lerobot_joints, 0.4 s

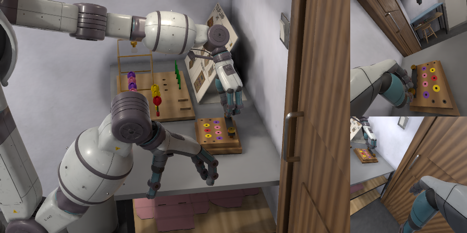R joints 17 1 38 141 21 -114 -24, 418 -406 258, 0 0 -100, 100 0 0, 119, tips 21 -13 152, 30 130 154, 6 130 155. L joints 75 18 -70 35 105 -68 -84, 853 120 88, 2 -1 -100, -4 100 -1, 10, tips 20 -43 152, 34 -74 154, 9 -73 154. Torso joints 553. Base. Camera -42 -1424 1068, 36 80 -49, 90 -42 -3
{"right_j1.pos": 16.5, "right_j2.pos": 1.2, "right_j3.pos": 38.2, "right_j4.pos": 140.6, "right_j5.pos": 21.4, "right_j6.pos": -114.3, "right_j7.pos": -24.4, "right_grip.pos": 100, "right_thumb_x.pos": 21.3, "right_thumb_y.pos": -13.5, "right_thumb_z.pos": 151.9, "right_index_x.pos": 30.0, "right_index_y.pos": 129.6, "right_index_z.pos": 153.6, "right_middle_x.pos": 5.7, "right_middle_y.pos": 130.2, "right_middle_z.pos": 154.5, "left_j1.pos": 75.4, "left_j2.pos": 17.6, "left_j3.pos": -69.7, "left_j4.pos": 35.1, "left_j5.pos": 104.8, "left_j6.pos": -68.1, "left_j7.pos": -84.0, "left_grip.pos": 9, "left_thumb_x.pos": 20.0, "left_thumb_y.pos": -42.8, "left_thumb_z.pos": 152.2, "left_index_x.pos": 33.6, "left_index_y.pos": -74.2, "left_index_z.pos": 154.1, "left_middle_x.pos": 9.2, "left_middle_y.pos": -72.8, "left_middle_z.pos": 153.6, "t1.pos": 553.1, "forward.pos": 0.0, "left.pos": 0.0, "turn_left.pos": 0.0}

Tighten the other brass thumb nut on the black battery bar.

{"right_j1.pos": 16.5, "right_j2.pos": 1.2, "right_j3.pos": 38.1, "right_j4.pos": 140.6, "right_j5.pos": 21.3, "right_j6.pos": -114.3, "right_j7.pos": -24.4, "right_grip.pos": 100, "right_thumb_x.pos": 21.3, "right_thumb_y.pos": -13.4, "right_thumb_z.pos": 152.0, "right_index_x.pos": 30.0, "right_index_y.pos": 129.5, "right_index_z.pos": 153.6, "right_middle_x.pos": 5.7, "right_middle_y.pos": 130.2, "right_middle_z.pos": 154.5, "left_j1.pos": 75.2, "left_j2.pos": 17.6, "left_j3.pos": -69.7, "left_j4.pos": 35.1, "left_j5.pos": 104.6, "left_j6.pos": -67.7, "left_j7.pos": -83.0, "left_grip.pos": 8, "left_thumb_x.pos": 20.0, "left_thumb_y.pos": -42.0, "left_thumb_z.pos": 152.4, "left_index_x.pos": 33.9, "left_index_y.pos": -74.7, "left_index_z.pos": 154.5, "left_middle_x.pos": 9.2, "left_middle_y.pos": -73.1, "left_middle_z.pos": 153.6, "t1.pos": 553.0, "forward.pos": 0.0, "left.pos": 0.2, "turn_left.pos": 0.0}
